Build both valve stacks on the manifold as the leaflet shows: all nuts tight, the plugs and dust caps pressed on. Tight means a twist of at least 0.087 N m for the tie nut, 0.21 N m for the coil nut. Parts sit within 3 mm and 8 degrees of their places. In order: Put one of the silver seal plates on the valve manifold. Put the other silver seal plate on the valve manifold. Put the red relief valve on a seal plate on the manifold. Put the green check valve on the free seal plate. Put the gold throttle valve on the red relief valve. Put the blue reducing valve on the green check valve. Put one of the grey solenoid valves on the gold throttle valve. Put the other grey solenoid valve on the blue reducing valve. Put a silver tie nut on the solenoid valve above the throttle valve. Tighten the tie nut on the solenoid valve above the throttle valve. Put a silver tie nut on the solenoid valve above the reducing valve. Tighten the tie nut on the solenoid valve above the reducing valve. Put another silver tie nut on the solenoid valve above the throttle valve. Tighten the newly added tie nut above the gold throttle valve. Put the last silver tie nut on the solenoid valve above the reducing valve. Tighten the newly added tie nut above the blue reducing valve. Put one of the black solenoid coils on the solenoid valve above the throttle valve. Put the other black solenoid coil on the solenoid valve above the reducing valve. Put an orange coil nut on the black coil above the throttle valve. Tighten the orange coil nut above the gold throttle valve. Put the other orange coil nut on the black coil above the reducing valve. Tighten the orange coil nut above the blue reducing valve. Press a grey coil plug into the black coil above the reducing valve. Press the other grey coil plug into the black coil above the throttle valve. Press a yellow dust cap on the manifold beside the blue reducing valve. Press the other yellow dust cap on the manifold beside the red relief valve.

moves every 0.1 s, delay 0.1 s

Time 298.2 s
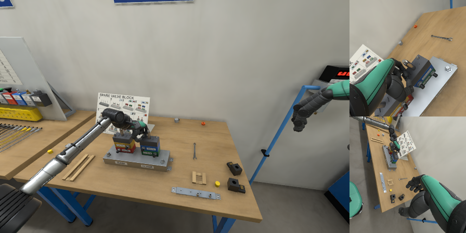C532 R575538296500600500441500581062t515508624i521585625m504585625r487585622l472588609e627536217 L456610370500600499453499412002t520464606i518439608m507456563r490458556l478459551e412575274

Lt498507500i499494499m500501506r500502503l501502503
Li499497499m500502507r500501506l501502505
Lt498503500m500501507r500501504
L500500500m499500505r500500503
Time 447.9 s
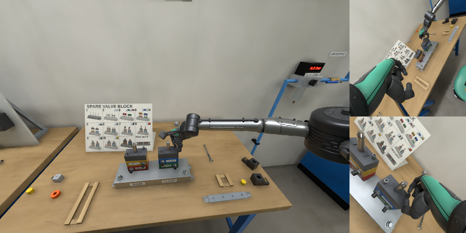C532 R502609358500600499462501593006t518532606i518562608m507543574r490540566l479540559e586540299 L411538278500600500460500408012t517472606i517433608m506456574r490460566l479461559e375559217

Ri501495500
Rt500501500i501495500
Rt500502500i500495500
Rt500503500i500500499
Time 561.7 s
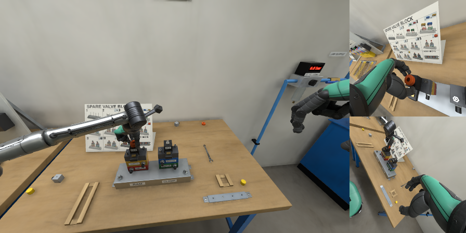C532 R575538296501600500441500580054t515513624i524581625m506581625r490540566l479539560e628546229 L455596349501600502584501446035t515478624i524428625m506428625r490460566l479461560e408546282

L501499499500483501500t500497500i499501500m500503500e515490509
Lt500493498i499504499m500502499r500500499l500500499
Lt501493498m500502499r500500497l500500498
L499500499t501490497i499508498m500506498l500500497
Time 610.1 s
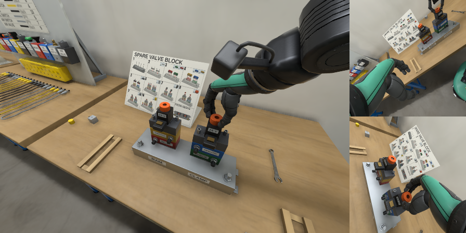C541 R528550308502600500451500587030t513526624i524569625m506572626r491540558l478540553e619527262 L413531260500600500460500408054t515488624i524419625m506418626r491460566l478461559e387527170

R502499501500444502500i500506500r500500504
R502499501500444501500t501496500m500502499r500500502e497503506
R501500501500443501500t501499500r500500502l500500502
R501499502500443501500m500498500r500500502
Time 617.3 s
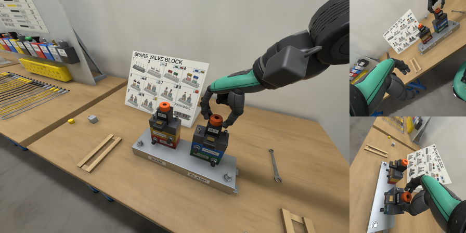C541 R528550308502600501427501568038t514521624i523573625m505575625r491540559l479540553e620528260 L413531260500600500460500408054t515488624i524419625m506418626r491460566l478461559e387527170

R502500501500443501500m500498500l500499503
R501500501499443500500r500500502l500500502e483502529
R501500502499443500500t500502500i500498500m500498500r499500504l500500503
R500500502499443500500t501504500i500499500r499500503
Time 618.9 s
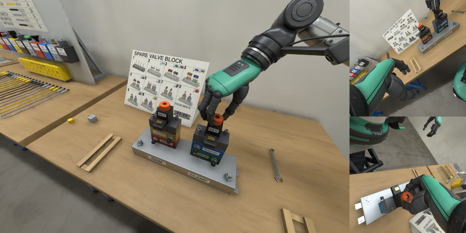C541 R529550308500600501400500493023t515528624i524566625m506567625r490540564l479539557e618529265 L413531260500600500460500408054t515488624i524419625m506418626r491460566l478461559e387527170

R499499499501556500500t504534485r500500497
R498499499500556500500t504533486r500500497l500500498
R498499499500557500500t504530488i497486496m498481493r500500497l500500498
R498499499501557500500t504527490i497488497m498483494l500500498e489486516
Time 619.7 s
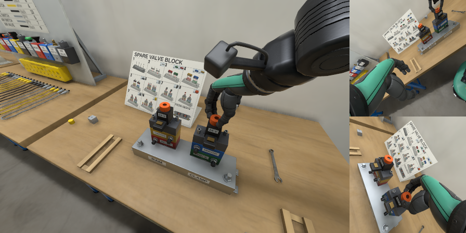C541 R528550308500600500487500599023t515529624i524566625m506568626r490541558l479540552e614522269 L413531260500600500460500408054t515488624i524419625m506418626r491460566l478461559e387527170

Rt502517495i499492498l500501499
Rt503518495
Rt504521493i498491497m500486494r500501499
Rt502517495i498492498m500489496
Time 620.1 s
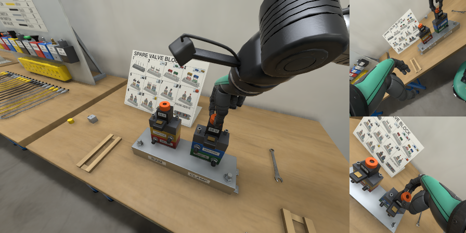C541 R528550308501600501518499598024t515528624i524566625m506568626r490542557l478542551e607518276 L413531260500600500460500408054t515488624i524419625m506418626r491460566l478461559e387527170

R500499499500496500500t500506499i499497499m500496499
R500499499500488500500t499499500i500501500m500501500r500499501
R500500498499470500500t500499500m500501500
R501500498499453500500t500498500i500502500m500502500
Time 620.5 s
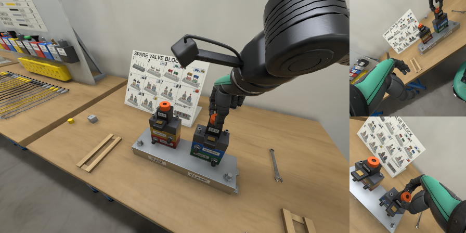C541 R528550308501600501505499600027t515526624i524567625m506569626r490542557l478542551e611520272 L413531260500600500460500408054t515488624i524419625m506418626r491460566l478461559e387527170

R502500498500445501500t500498500i500502500m500502500e531519461
R502499498500444502500t500494500i500506500m500505499r500500501l500499501
R502499499500444502500t500492500i500509500m500508499r500499504
R502500501500444502500i500507500m500505499l501498505
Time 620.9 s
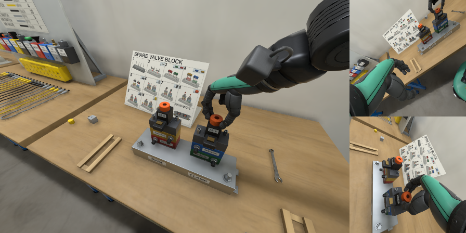C541 R528550307501600501434500575035t515523624i524571625m506573626r490541557l478541551e620528260 L413531260500600500460500408054t515488624i524419625m506418626r491460566l478461559e387527170

R501499502500443502500m500502500r500501505l501499504
R501500502500443501500m500499500r500500505l501498504
R501500501499444501500r500500504l500499504e483500528
R501500501499444501500t500502500i500498500m500498500r500499503l500500504
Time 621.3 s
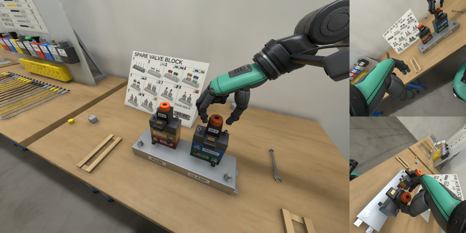C541 R529550308500600502400500504044t515518624i524577625m506577625r490541564l479539556e617530266 L413531260500600500460500408054t515488624i524419625m506418626r491460566l478461559e387527170

R501499502499443500500t500506500l500500502
R500500502499443500500t500502500m500498500r500500501l500500501
R500500502499443500500t500504500i500495500m500495500e461500538
R500500501500448500500t500504500i499497500m500497500
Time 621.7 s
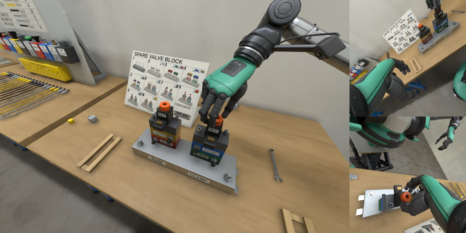C541 R529550308498600501428499430039t515521624i524575625m506575625r490540566l478539559e604530281 L413531260500600500460500408054t515488624i524419625m506418626r491460566l478461559e387527170

R500499500500471499500t501517497i499492499m500493498r500500498l501501498
R500500500500499499500t500502500i500497500m500497500r499500500l501500500
R501500499500527499500t500497500i500496500m500496500r500500501
R501500497500546499500t501504499i500498500m500499500r500500501l500500501e532497472
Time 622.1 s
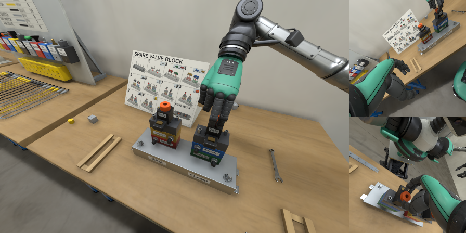C541 R529550309498600500454499411027t515527624i524569625m506569624r490540565l479539558e599530285 L413531260500600500460500408054t515488624i524419625m506418626r491460566l478461559e388527170

R501500497500555499500t502520494i499491497m500492497r500501498l500501498
R500499498500557500500t504533488i498486495m499486494r500500497l500500497
R499500498500557500500t505534486i498484495m499484493r500500497l501500497
R499499498500557500500t505534486m499483493r500500497l501501498
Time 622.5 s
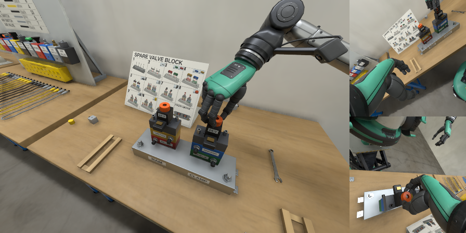C541 R529551308500600501404500473023t514529623i524566624m506568624r490540564l479539557e615530269 L413532260500600500460500408054t515488624i524419625m506418626r491460566l478461559e387527170

R498499498500557500500i498484495r500500497l501501498
R498499499501557500500r500500497l500500498
R498499499501557500500r500500497l500500498e507492488
R498499499501557500500
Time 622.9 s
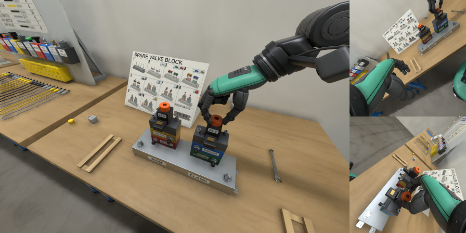C541 R529550308501600501414501551023t514529624i524566625m506568624r490540560l479540554e621528259 L413531260500600500460500408054t515488624i524419625m506418626r491460566l478461559e387527170

R498500500501557500500t505531487i497485495m500484494r500501497l500501498
R498500501501557500500
R498499501501557499500e470476537
R498499502501552499500t504523492i499489497m500488496l500500499
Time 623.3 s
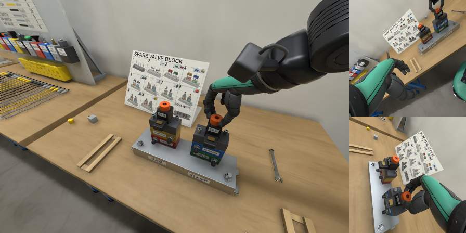C541 R528550308500600500478500597023t514530623i523566625m506568624r490541557l478541552e614522269 L413531260500600500460500408054t515488624i524419625m506418626r491460566l478461559e387527170

R499499501501530499500t501508498i500496499m500496499l501500500
R500499501500502499500t500499500i500501500m500501500r500500501l500500501
R501500500500474500500i500502500l500500501
R501500499500454500500t500499500i500502500m500502500
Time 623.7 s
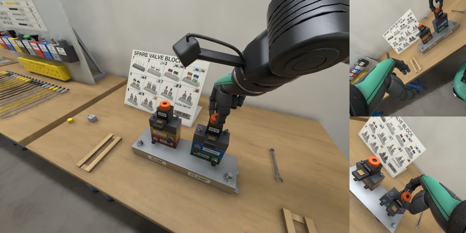C541 R528549308501600500505500600026t514527624i524567625m506569625r490541558l479541552e612520271 L413531260500600500460500408054t515488624i524419625m506418626r491460566l478461559e387527170

R502500498500445500500t500499500i500503500m500502500e530519463
R502499499500443501500t500493500i500506500m500506500r500500501l500499501
R502499499500443501500t500489500i500507500m500508500r500498503l500500502
R502500500500443501500t500492500m500506500r500498503l500500503
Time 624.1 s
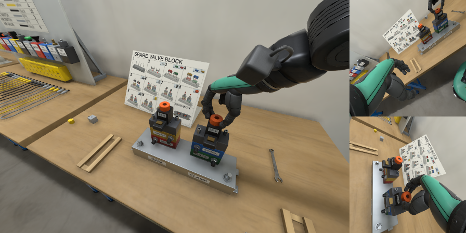C541 R528550308501600501434500575035t514523624i524572625m506574625r490541559l478540553e620528260 L413531260500600500460500408054t515488624i524419625m506418626r491460566l478461559e387527170

R501500501500444502500m500502500r500498503l500500503
R501500502499444502500m500498500r500500502l500500503
R501500502499443501500t501500500r500500502e484502528
R501500501499443501500t501502500i500499500r500502504l501499503
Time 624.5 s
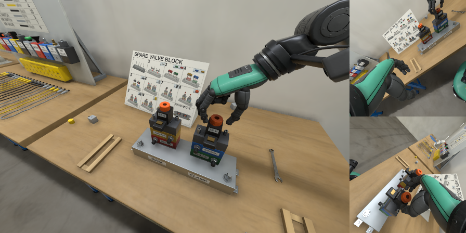C541 R529550308500600501400500504044t514517624i524576625m506577625r490539562l478540557e617530266 L413531260500600500460500408054t515488624i524419625m506418626r491460566l478461559e387527170

R500499501499443500500t501504500
R500499501499443500500t501512499i499496500m500496499r500501500l501499500e465499539
R500500502500443500500t500503501i500497501m500496501r500500501l500500501
R500500501500447500500t500504501i500494501m500494501
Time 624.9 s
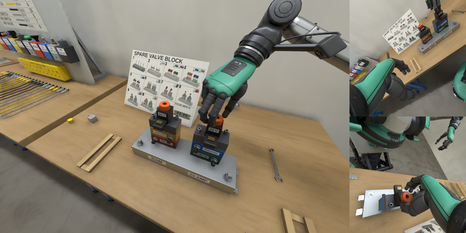C541 R529550308498600501422499438038t515522624i524574625m506575625r490540565l479539559e608530277 L413531260500600500460500408054t515488624i524419625m506418626r491460566l478461559e387527170

R500501501499466499500t499506501i500490501m500490501l500500501
Rt500504500i500494500m500493500
Rt500505499i500496499m500499499
Rt501511497i499492498m500494497r500500499l500500499
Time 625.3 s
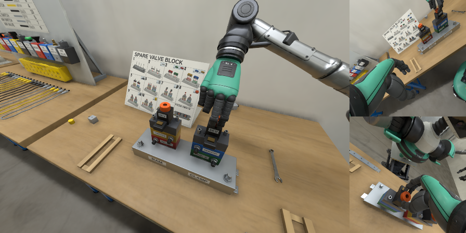C541 R529550309498600500461499408026t515526625i524568626m506568626r491540566l479539560e597531286 L413532260500600500460500408054t515488624i524419625m506418626r491460566l478461559e388527170

Rt502525492i498486496m500487495r500500497l500500497
R500500500t504536484i497480493m500480492
Rt504536484i497479493r500500497l501500497
Rt504536484r500500497l501501498
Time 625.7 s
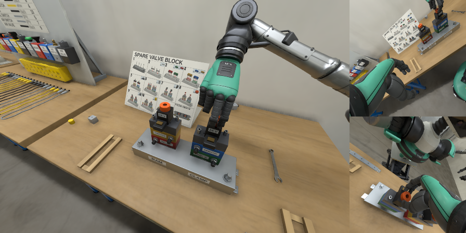C541 R529551309499600500461499408023t516529624i524566626m507568625r491540563l479539557e597531287 L413531260500600500460500408054t515488624i524419625m506418626r491460566l478461559e387527170

Rm499480492l501501498
Rt503529489i498483495m499484494r499500497l500500498
Rt502525491i498486496m499486495r499500497l500500498
Rt502523492i498487496m499487495l500500498
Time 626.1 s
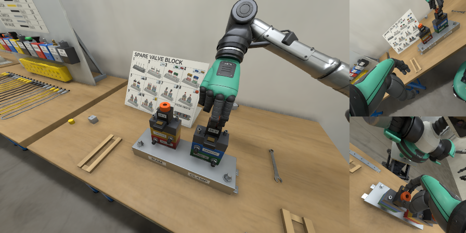C541 R529551309499600500461499408023t515529624i525566626m507568625r490540560l479540554e597531287 L413531260500600500460500408054t515488624i524419625m506418626r491460566l478461559e388527170

Rt502522492r500501497l500501498
Rt502521493i497488496m499488496l500501498
hold
R501500500501505500500t502523492i498487496m499487495r500501499l500501499
R501500500501511500500t503525491i498486496
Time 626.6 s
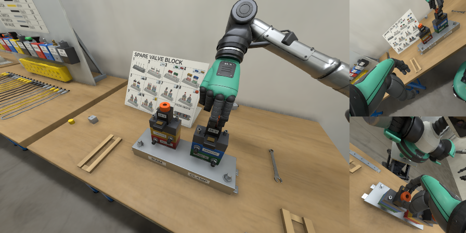C541 R529551309499600500459500409023t515528624i524566626m506568625r490541557l478541552e598531286 L413531260500600500460500408054t515488624i524419625m506418626r491460566l478461559e388527170

R501500500500518500500t503526490m500486494r500502499e514498490
R501499500500522500500t504529489i497484495m500485494
R501499499500524500500t505532487i497483494m500483493
R501499499501523500500t506535485i497481493m500481492
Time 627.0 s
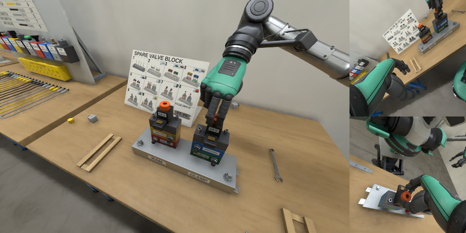C541 R529550308499600500435500424023t514529624i524566626m506568625r490543556l478542551e604530281 L413531260500600500460500408054t515488624i524419625m506418626r491460566l478461559e387527170

R501500499501523500500t506536484i497480493
R500499499500523500500t507536484
R500499499500524500500i496481493
R501500499500524500500t508535485i496483494e515496482
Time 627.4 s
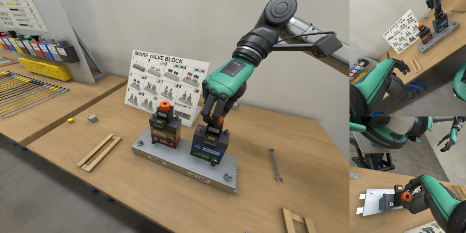C541 R529550308500600501414500450022t513529624i525564625m507568625r490543556l478542551e610530275 L413531260500600500460500408054t515488624i524419625m506418626r491460566l478461559e387527170

R501499499500523500500t508533486m499482493
R500499499500523500500t508532487i497484494m499483493
R500500499500523500500t507531487
R501499499501523500500t507531488i497484495m499484494
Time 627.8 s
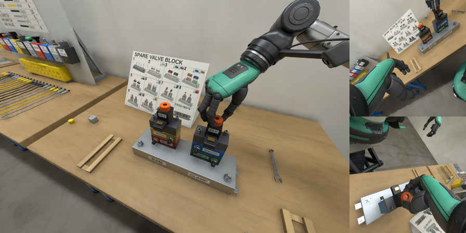C541 R529551308500600501402500481023t514529624i525565625m506567625r490543556l478542551e615530269 L413531260500600500460500408054t515488624i524419625m506418626r491460566l478461559e387527170

R500499498501523500500t507530488
R500499498500523500500
R500499499500523500500
R500499499500523500500
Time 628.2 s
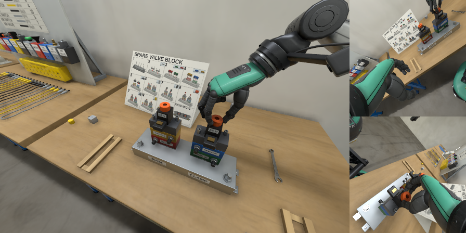C541 R529550308500600501401500513023t515529624i525565626m505567625r490543556l478542551e619530263 L413531260500600500460500408054t515488624i524419625m506418626r491460566l478461559e387527170

R500499498500523500500
R500499498500523500500t505529489m500486495
R500499498500523500500i497484494
R500499498501523499500t505528489
